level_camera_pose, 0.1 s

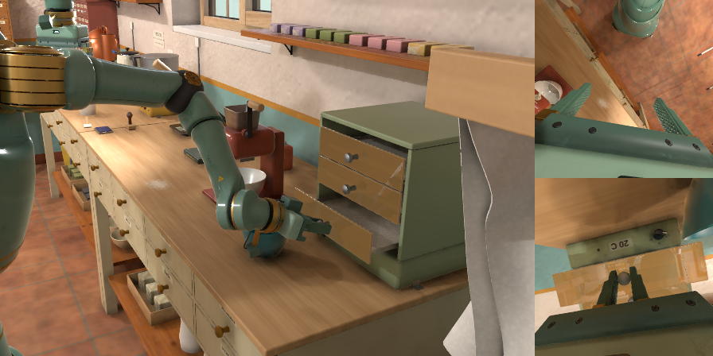R 117 484 1039, 81 37 46, -49 0 87, 21. L -479 218 1306, 0 100 0, -96 0 27, 110. Camera 1449, 0 34 94, 100 -1 0
R529621510581537546451500587021 L380555576500600500404500527110

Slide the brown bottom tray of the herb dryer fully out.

R528621509581537546451500587000 L380554576500600500404500527110
